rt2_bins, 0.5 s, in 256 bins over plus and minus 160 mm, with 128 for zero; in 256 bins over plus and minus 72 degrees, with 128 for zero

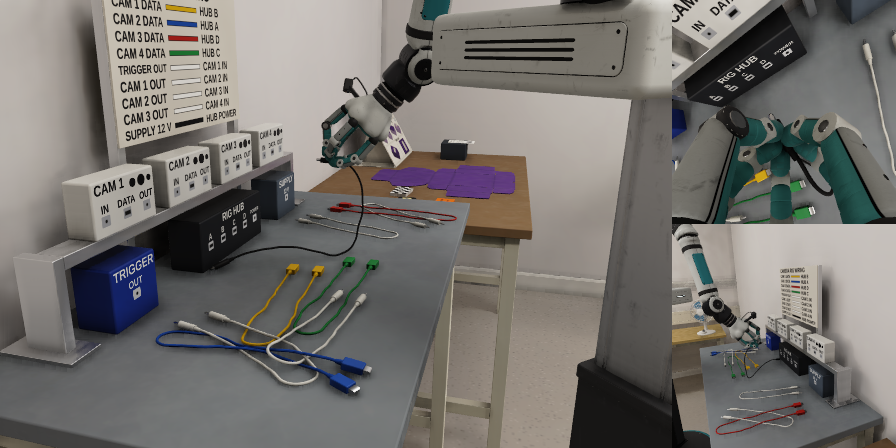R 617 108 193, 43 52 -74, -47 -56 -68, 13, tips 0 -14 143, 8 -3 141, 11 10 143, -11 9 143, -9 -3 141. Base. Camera -416 652 401, 84 -45 -29, -47 -88 0

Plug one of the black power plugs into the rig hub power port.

0 174 163 49 131 126 124 255 128 128 128 128 128 128 128 128 128 128 128 128 128 128 128 128 128 128
